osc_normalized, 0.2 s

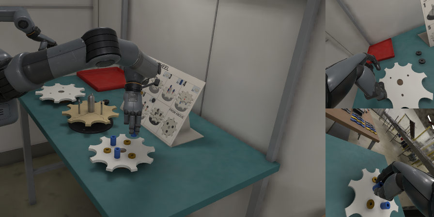R 458 -342 983, -1 0 -100, -67 -75 0, 13, tips 17 32 123, 25 60 124, 6 63 124, -14 42 56. L 466 338 1069, 4 -13 -99, -97 -25 -1, 21, tips 17 -20 108, 26 -72 109, 6 -44 75, -13 -41 67. Base. Camera -220 -1127 1539, 66 63 -41, 72 -69 9

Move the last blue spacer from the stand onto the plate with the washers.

[-0.011, -0.060, -0.180, 0.000, 0.000, 0.000, 0.99, 0.000, 0.000, 0.000, 0.000, 0.000, 0.000, 0.000, 0.000, 0.000, 0.000, 0.000, 0.000, 0.000, 0.000, 0.000, 0.000, 0.000, 0.000, 0.56, 0.000, 0.000, 0.000, 0.000, 0.000, 0.000, 0.000, 0.000, 0.000, 0.000, 0.000, 0.000, 0.000, 0.000, 0.000]
